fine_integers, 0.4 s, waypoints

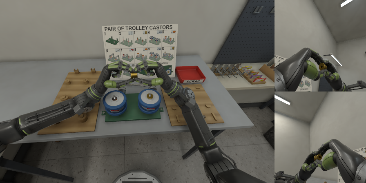R 433 2 212, -7 100 1, 50 3 87, 15, tips 15 31 124, 24 60 125, 7 61 125, -10 42 56, -22 42 51. L 433 29 213, 7 -100 5, -50 -7 -87, 21, tips 15 -25 124, 24 -60 126, 7 -61 125, -10 -42 58, -22 -41 52. Base. Head 0 48. Camera 101 1 489, 67 0 -75, 0 -100 0
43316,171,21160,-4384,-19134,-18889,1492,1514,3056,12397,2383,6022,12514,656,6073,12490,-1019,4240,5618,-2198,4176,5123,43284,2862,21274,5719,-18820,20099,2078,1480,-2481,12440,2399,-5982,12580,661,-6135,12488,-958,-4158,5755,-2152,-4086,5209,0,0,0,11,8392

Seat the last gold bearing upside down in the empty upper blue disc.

43286,282,21164,-4374,-19128,-18890,3500,1507,1968,12395,2386,7301,12500,649,7383,12476,-1019,4240,5918,-2098,3976,5323,43286,2755,21273,5731,-18838,20078,577,1584,-3730,12188,2256,-5325,12357,640,-5673,12288,-1056,-4275,5602,-2141,-4160,5137,3,-14,-2,40,8372
